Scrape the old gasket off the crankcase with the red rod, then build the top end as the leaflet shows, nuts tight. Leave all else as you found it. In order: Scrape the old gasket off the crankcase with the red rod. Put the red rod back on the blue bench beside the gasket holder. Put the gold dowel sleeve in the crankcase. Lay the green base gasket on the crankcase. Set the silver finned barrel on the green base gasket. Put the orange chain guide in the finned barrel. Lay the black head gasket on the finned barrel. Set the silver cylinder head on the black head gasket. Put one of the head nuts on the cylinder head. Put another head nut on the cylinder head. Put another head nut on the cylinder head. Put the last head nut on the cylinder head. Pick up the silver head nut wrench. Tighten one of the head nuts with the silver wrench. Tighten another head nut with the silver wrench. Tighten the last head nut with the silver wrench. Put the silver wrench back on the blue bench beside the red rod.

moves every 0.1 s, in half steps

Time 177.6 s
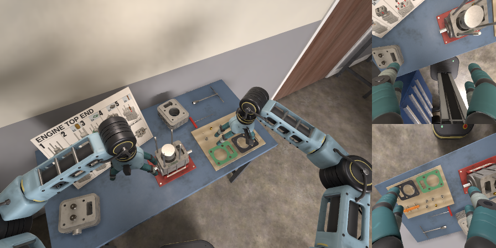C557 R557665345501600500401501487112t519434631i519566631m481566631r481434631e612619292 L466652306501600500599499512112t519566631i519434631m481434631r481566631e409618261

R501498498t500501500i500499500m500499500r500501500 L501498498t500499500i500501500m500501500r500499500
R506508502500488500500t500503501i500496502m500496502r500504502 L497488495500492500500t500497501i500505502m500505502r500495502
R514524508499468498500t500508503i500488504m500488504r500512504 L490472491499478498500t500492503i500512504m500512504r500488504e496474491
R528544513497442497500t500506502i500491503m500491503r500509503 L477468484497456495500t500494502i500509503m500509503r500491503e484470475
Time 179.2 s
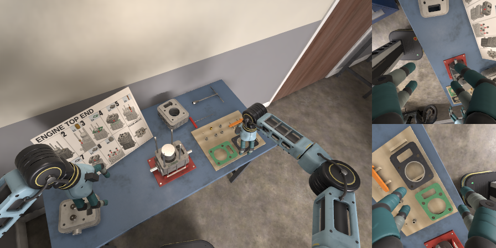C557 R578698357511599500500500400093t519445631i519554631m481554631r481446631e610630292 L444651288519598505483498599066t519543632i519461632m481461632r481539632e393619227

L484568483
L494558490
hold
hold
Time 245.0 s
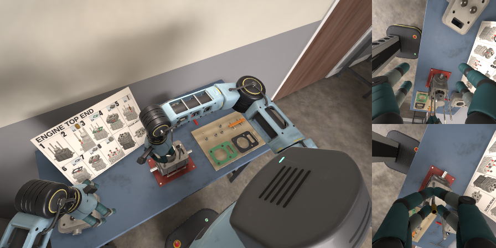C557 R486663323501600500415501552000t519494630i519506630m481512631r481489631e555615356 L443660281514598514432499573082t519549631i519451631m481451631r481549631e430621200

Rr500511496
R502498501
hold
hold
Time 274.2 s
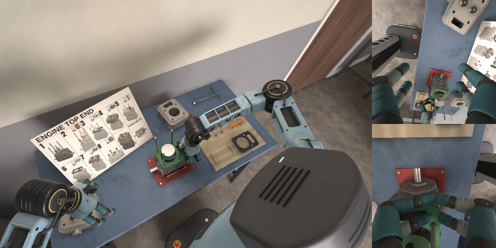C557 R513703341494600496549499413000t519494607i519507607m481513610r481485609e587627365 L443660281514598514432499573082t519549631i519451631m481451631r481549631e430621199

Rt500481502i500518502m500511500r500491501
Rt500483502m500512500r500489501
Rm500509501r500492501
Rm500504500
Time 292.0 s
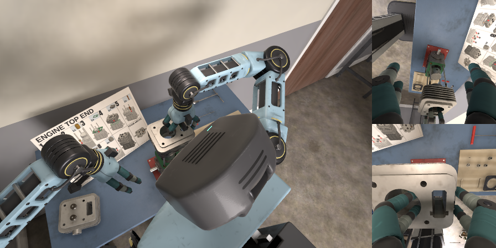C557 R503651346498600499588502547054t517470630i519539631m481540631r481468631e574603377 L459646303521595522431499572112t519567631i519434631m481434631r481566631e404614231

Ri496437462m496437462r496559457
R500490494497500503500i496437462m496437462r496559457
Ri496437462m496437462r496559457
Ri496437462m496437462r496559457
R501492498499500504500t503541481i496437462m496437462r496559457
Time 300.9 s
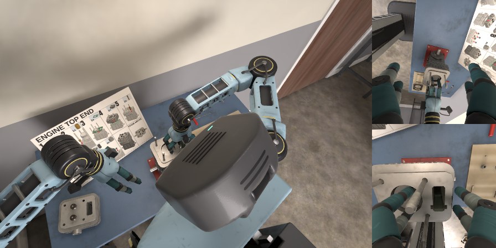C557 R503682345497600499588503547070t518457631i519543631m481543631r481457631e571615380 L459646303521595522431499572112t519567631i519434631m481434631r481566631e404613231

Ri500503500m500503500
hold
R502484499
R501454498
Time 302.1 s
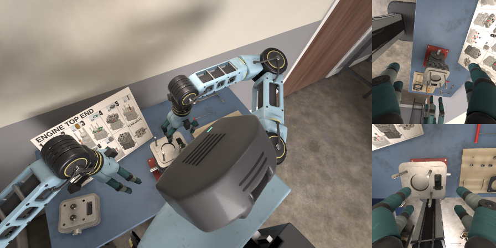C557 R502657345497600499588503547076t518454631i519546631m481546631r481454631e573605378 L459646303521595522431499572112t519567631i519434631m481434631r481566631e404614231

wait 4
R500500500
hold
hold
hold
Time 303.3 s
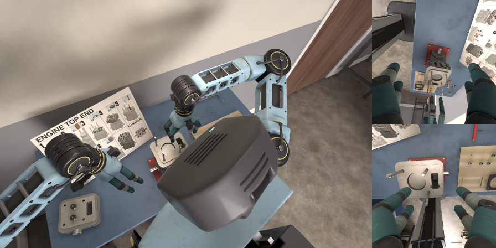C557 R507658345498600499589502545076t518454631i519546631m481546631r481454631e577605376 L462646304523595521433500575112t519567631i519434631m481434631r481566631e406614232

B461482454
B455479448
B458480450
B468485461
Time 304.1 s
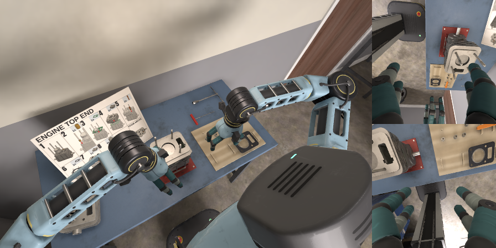C557 R542658337498600499596503529076t518454631i519546631m481546631r481454631e618605354 L491646304526595517447499585112t519567631i519434631m481434631r481566631e424614244

hold
hold
hold
hold
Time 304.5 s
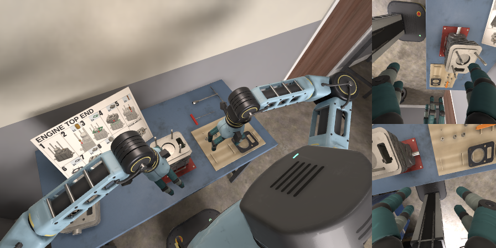C557 R543657336497600499596503529076t518454631i519546631m481546631r481454631e619605354 L493646303525595517447499585112t519567631i519434631m481434631r481566631e424614244

hold
R518514525500514500500i500499500m500499500r500501500 L470508503
R541530550500530500500t500504500i500493500m500493500r500506500 L445514504500502500500
R568548582501546498500i500497500m500497500r500503500 L411520508500504500500
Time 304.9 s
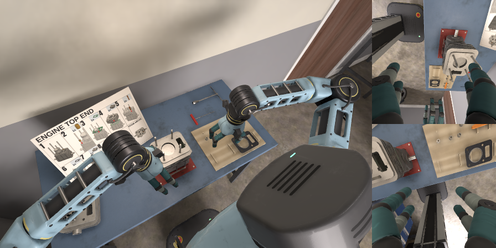C557 R545659340497600499597503523074t518454631i519545631m481544631r481455631e622607353 L488647304526595517447499585112t519567631i519434631m481434631r481566631e424615241

R583560602501556498500t500503500i500496500m500496500r500504500 L389522512500504500500
R590568616501562496500t500503500i500498500m500498500r500503500 L374522515500504500500
R590572621501564496500i500495500m500495500r500505500 L370522514499504502500
R591576619501564496500t500504500i500497500m500497500r500503500 L371524512499504502500
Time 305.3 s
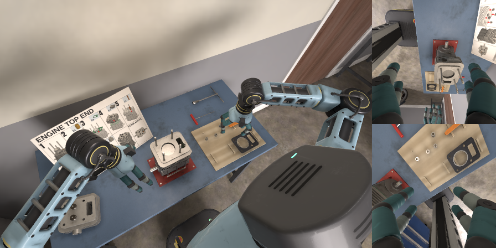C557 R560671360498600499599502485065t518459631i519540631m481539631r481460631e635615348 L466651306527595516450500586112t519567631i519434631m481434631r481566631e423619231

R590578614501562496500i500495500m500495500r500504500 L376526509499504502500
R589584612503560497500i500499500m500499500r500501500 L391522507499504502500
R587590610503556497500t500503499i500494499m500494499r500506499e516520486 L414514504
R586592607503554497500t500501500i500501500m500501500r500500499e508514494 L446508502
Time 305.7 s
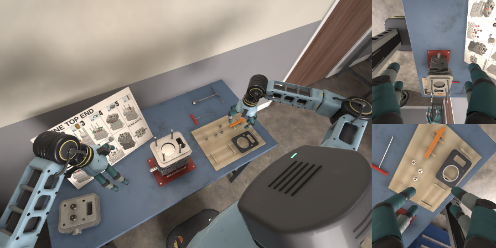C557 R572683377499600499590500457059t518462631i519537631m481537631r481463631e641621344 L450654307527595515452500588112t519567631i519434631m481434631r481566631e424621227

R584594605502552499500r500499500
R585592603502552499500 L492500500
R582592604504552499500
R582594604504552499500
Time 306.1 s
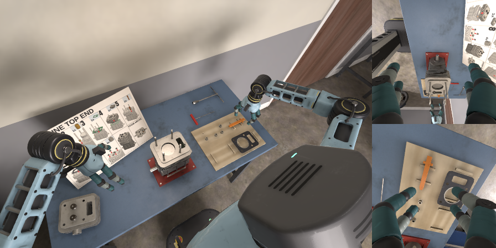C557 R587701397499600498571499430060t518462631i519538631m481538631r481462631e640623345 L447655308527595515452500588112t519567631i519434631m481434631r481566631e424621227

R579594603504550499500
R570582588504544499500
R558562569504534499500
R538536543504522499500
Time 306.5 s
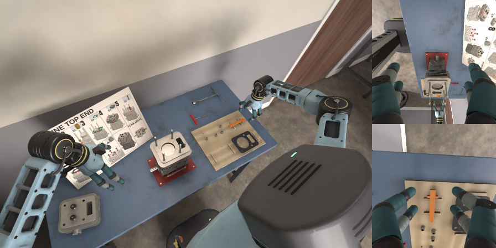C557 R598714411499600499553499415060t518462631i519538631m481538631r481462631e633627349 L447655308526595515452500588112t519567631i519434631m481434631r481566631e424621227

hold
R507504506
hold
hold
hold
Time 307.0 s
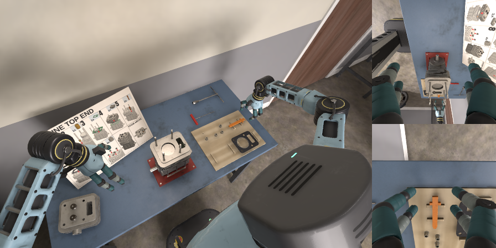C557 R600715413499600500550500413060t518462631i519538631m481538631r481462631e632628350 L447655308526595515452500588112t519567631i519434631m481434631r481566631e424621227

R499514496t500511500i500489500m500489500r500511500
R498528491502502499500t500503500i500495500m500495500r500505500
R496540491502504499500t500504500
R496544491t500511500i500489500m500489500r500511500
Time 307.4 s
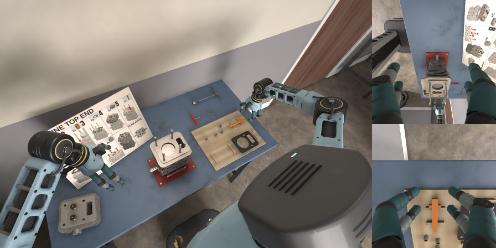C557 R599719412500600501549501413049t518467631i519532631m481532631r481467631e631630350 L447655308526595515452500588112t519567631i519434631m481434631r481566631e424621227

R498542493t500504499i500495499m500495499r500505499
R497538495t500507498i500490498m500490498r500510498
R499526496t500505500i500494500m500494500r500506500
Rt500504500
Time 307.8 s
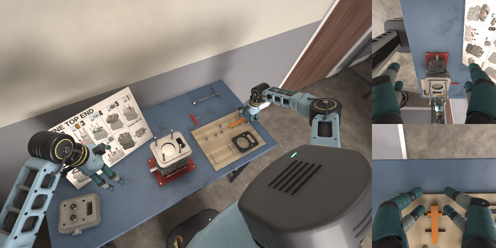C557 R599726412500600501548501413032t518475630i519524630m481524630r481476630e629632351 L447655308526595515452500588112t519567631i519434631m481434631r481566631e424621227

Rt500503501
R501500498t500502499i500496499m500496499r500504499
Rt500506498i500490497m500491497r500510497
Rt500501500i500500499m500500499r500501500
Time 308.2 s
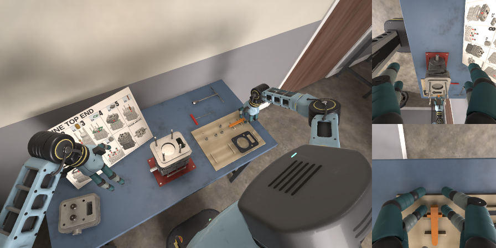C557 R599726411500600501548501413023t518480630i519519630m481519630r481481630e629633351 L447655308526595515452500588112t519567631i519434631m481434631r481566631e424621227

Ri500502501m500502501r500498501
R500498500
R500496500500502500500
Ri500501500
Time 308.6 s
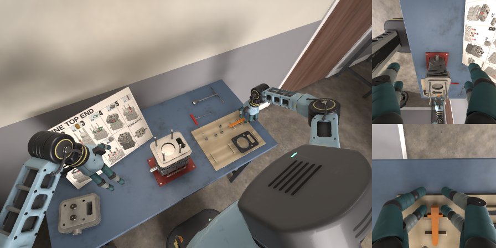C557 R599726412500600501548501412025t518479631i519521631m481521631r481480631e629633351 L447655308526595515452500588112t519567631i519434631m481434631r481566631e424621227

hold
hold
Rt500505500i500495500m500494500r500506500
hold
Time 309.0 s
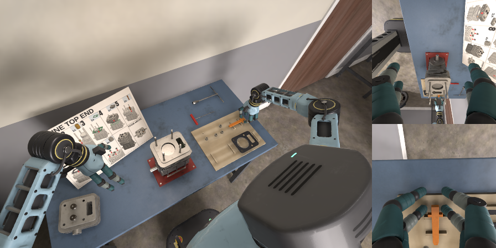C557 R599726412500600501548501412022t518481631i519519631m481519631r481481631e629633351 L447655308526595515452500588112t519567631i519434631m481434631r481566631e424621227

hold
Rt500505500i500495500m500494500r500506500
Rt500505500i500495500m500494500r500506500
Ri500495500m500494500r500506500
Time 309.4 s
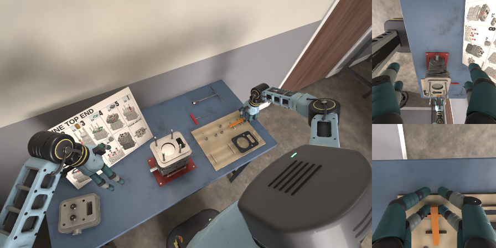C557 R599726412500600501548501412010t518487631i519513631m481514632r481486632e629633351 L447655308526595515452500588112t519567631i519434631m481434631r481566631e424621227

Rt500505500i500495500m500499499r500501499
Rt500505500i500495500
Ri500495500
Rt500505500i500495500
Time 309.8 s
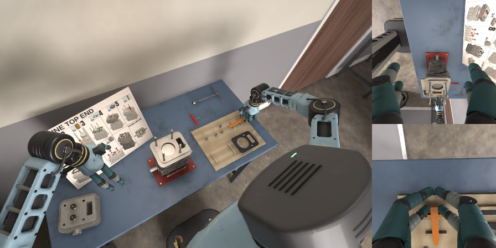C557 R599726412500600501548501412000t518492631i519508631m481514631r481486631e629633351 L447655308526595515452500588112t519567631i519434631m481434631r481566631e424621227

Rt500500499i500499499m500498499r500502499
Rt500503498i500495497m500493497r500508497
Rt500505497i500490495m500488496r500512496
Rt500507497i500488495m500486495r500514495
Ri500489495r500513495
Ri500490495
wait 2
R499472498t500505498i500492496m500488495r500512495e504486501
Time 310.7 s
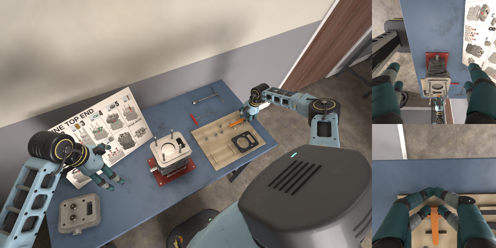C557 R599726412500600501548501412000t518494630i519505630m481513631r481488631e629633351 L447655308526595515452500588112t519567631i519434631m481434631r481566631e424621227

R497442497i500493496m500489496r500511496e513472497
R495400495500498500500t500504498i500493497m500490496r500510496
R492372490502494501500i500494497
R471362478507480498500m500491496r500509496
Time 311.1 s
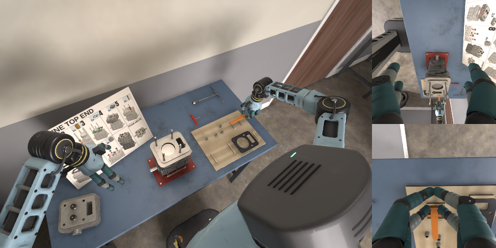C557 R598713411500600502549501413000t518494630i519506630m481513631r481487631e633627349 L447655308527595515452500588112t519567631i519434631m481434631r481566631e424621227

R446368463516462496500t500504499
R414384449523446491500m500491497r500509497
R390398440530434489500t500503499
R379404431534426488500i500494498
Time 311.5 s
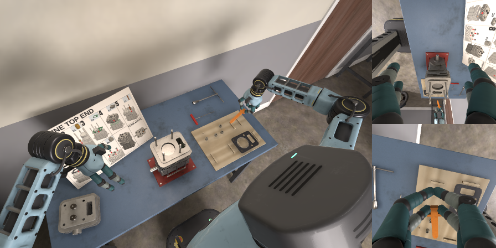C557 R589695406501599511566508425000t518494630i519506630m481513631r481487631e639622345 L447654308526595515452500588112t519567631i519434631m481434631r481566631e424621227

R378406427534422490500m500491497
R379408425534422490500e490474508
R377412425534422490500e475470518
R377414426534422490500e465466524
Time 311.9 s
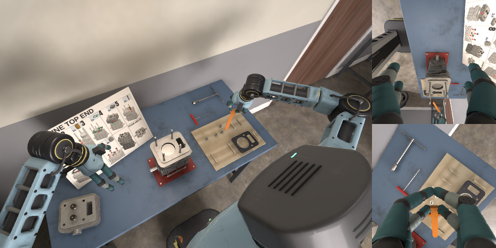C557 R566678393497594533594514467000t518494630i519506630m481513631r481487631e638618346 L447654308526595515452500588112t519567631i519434631m481434631r481566631e424621227

R377416426536422491500e454464527
R377414425536422491500
R379414423536422491500
R377416425536426491500
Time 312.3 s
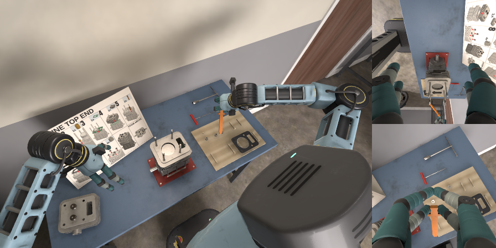C557 R545664382485586548599510513000t518494630i519506630m481513631r481487631e630612350 L447655308526595515452500588112t519567631i519434631m481434631r481566631e424621227

R378424429539434494500
R382440428541448500500
R389458426544462507500r500508496e407462525
R394476425545478516500e388468525
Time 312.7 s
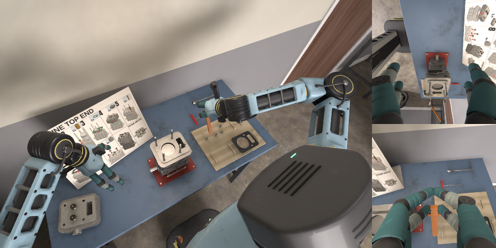C557 R525653370469574560589501545000t518494630i519506630m481513631r481487631e617605355 L447655308526595515452500588112t519567631i519434631m481434631r481566631e424621227

R397488426546488522500e367476519
R397496428547494527500r500508497
R402502431545496526500
R421514438540498523500
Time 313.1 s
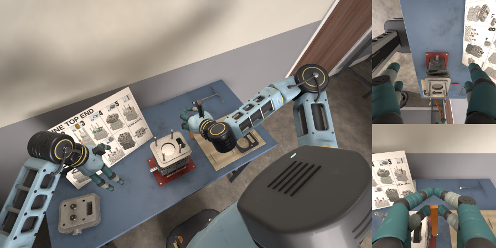C557 R508651359459552575587499549000t518494630i519506630m481513631r481487631e593602357 L447655308526595515452500588112t519567631i519434631m481434631r481566631e424621227

R446526447528498518500e380504483
R475540460517498513500e414496480
R495546472e441488480
R504534485503500503500e466492487 L504498499
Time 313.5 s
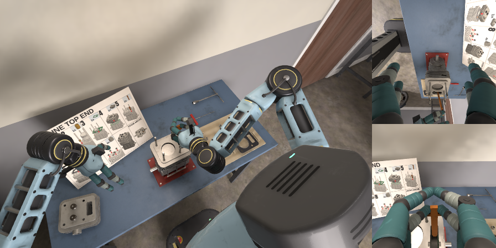C557 R501656352454538580587500550000t518494630i519506630m481513631r481487631e576602355 L447655308527595515452500588112t519567631i519434631m481434631r481566631e424621227

R506518493
R504506499
hold
hold
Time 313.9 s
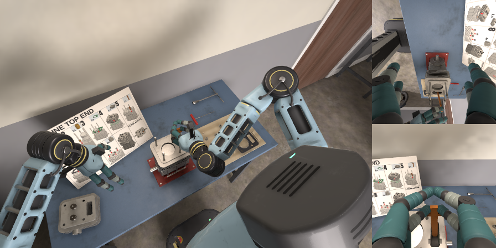C557 R501659351454538581587500549000t518494630i519506630m481513631r481487631e574602354 L447655308527595515452500588112t519567631i519434631m481434631r481566631e424621227

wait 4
R504498499
hold
hold
hold
R504498499484500492500
R507496496469500484500
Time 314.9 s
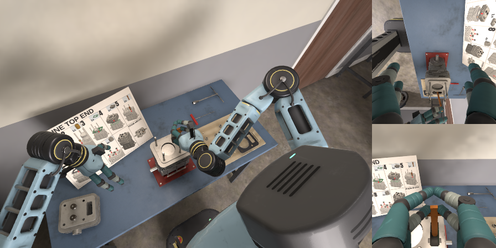C557 R501659351455540580587500549000t518494630i519506630m481513631r481487631e575602354 L447655308527595515452500588112t519567631i519434631m481434631r481566631e424621227

R508494494457500476500
R506494491451500473500
R504494491447500472500
R504494493447500472500
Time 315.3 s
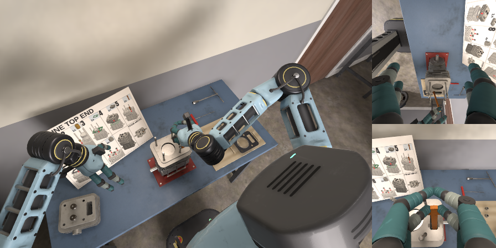C557 R502659350463565567587499549000t518494630i519506630m481513631r481487631e582601355 L447655308527595515452500588112t519567631i519434631m481434631r481566631e424621227

R503494495447500472500
R503496495447498474500
R503498495447498474500m500492497
R506500493447500474500
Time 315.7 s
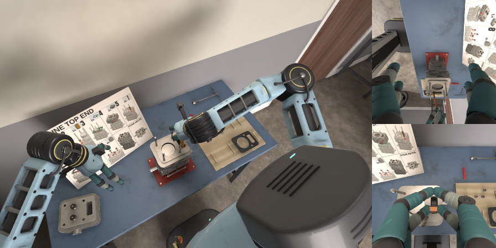C557 R503659348476587544587500549000t518494630i519506630m481512631r481488631e585602357 L447655308527595515452500588112t519567631i519434631m481434631r481566631e424621227

R506500493447500472500
R506502493447500472500
R506504491449500472500
R504508491453500475500
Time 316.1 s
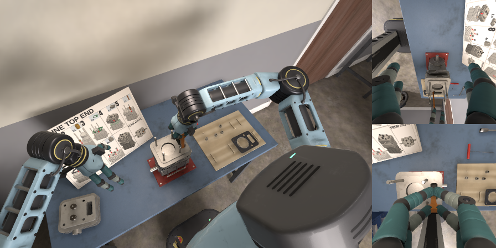C557 R504660347491598516587500549000t518494630i519506630m481511631r481489630e583605357 L447655308526595515452500588112t519567631i519434631m481434631r481566631e424621227

R501524498465500483500
R498542506480500491500
R499556510491500496500
R500562508e495522503
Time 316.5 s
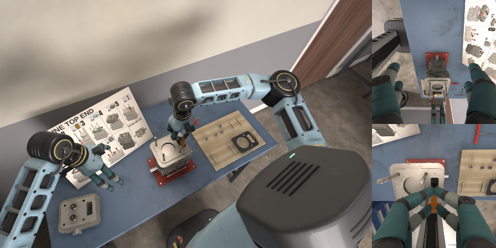C557 R503666347500600500587500549000t518494630i519506630m481510630r481490630e580610358 L447655308527595515452500588112t519567631i519434631m481434631r481566631e424621227

R501562504
R502560501
R502542499
hold
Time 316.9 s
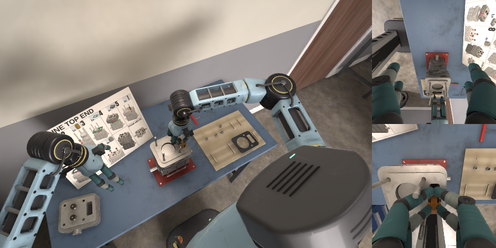C557 R503675347500600499587500549000t518494630i519506630m481510630r481490630e579614358 L447655308527595515452500588112t519567631i519434631m481434631r481566631e424622227

hold
hold
hold
R504500501
R504504501
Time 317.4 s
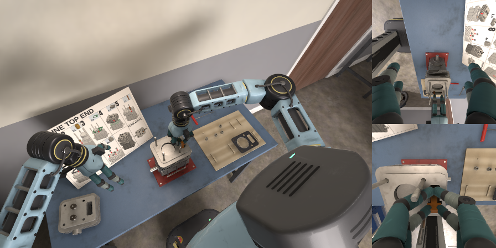C557 R503676347500600500587500549000t518494630i519506630m481512631r481488630e579614358 L447655308527595515452500588112t519567631i519434631m481434631r481566631e424622227

R506508502
R504510499
R505510497
R503510497
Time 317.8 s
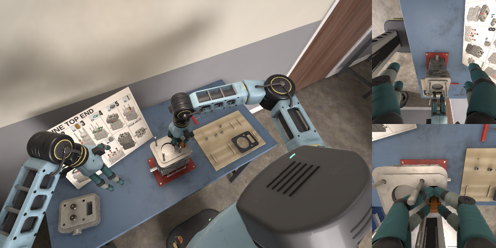C557 R504678347500600500587500549000t518494630i519506630m481513631r481487631e579615358 L447655308527595515452500588112t519567631i519434631m481434631r481566631e424622227

R502510499
R502512499
R502510499
R502508499
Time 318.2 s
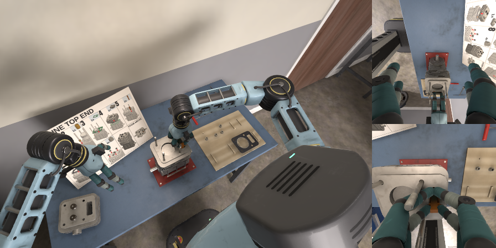C557 R504680347500600500587500549000t518494630i519506630m481513631r481487631e579616358 L447655308527595515452500588112t519567631i519434631m481434631r481566631e424622227

hold
hold
Ri500495497
Rt500499500i500501499m500498499r500503499
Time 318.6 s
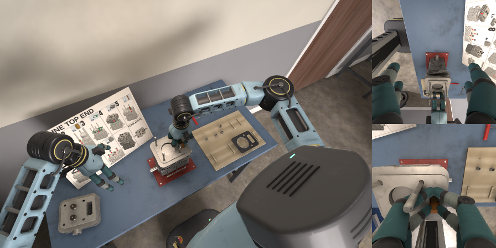C557 R503680347500600500587500549000t518494630i519505630m481511630r481489630e579616358 L447655308527595515452500588112t519567631i519434631m481434631r481566631e424622227

Rt500491501i500509501m500504500r500496501
Rt500486501i500515502m500509501r500491501
Rm500508501r500491501
hold
